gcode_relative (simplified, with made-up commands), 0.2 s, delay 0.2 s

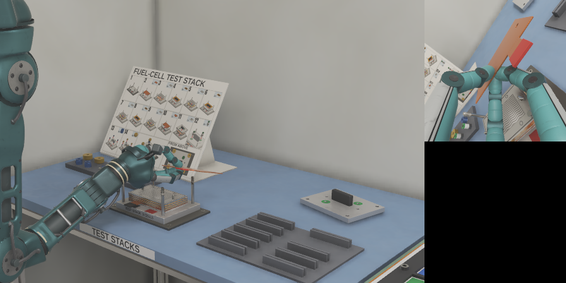R 510 144 122, 96 14 -25, -22 -19 -96, 0, tips 0 -9 152, 5 3 151, -5 3 150. Base. Camera -216 -1256 641, 49 83 -27, 86 -51 0

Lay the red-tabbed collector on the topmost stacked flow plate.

G91 G1 X-20.8 Y26.3 Z-13.8 A2.4 B-0.2 C1.2 S34.5
